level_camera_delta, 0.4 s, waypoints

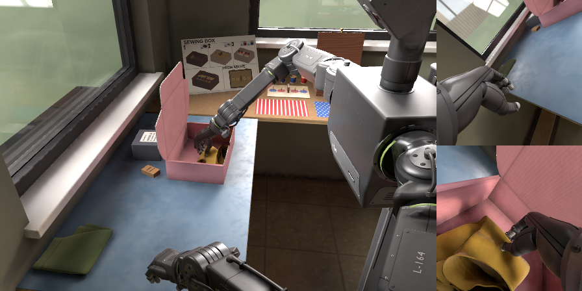R -67 710 1092, -3 100 0, -99 -3 10, 2, tips 13 27 105, 19 43 106, 1 42 106, -11 39 103, -23 40 92. L -104 623 471, -13 98 12, 72 18 -67, 29, tips 13 -19 104, 18 -59 106, 4 -60 105, -11 -60 102, -23 -62 92. Base. Camera 753, -1 52 85, 100 1 0

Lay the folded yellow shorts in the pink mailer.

R479511502500500508498t504536482i496479489m503490494r501499500l500500500 L500500500500500500501t500500500m500499500r500500500 B500500500
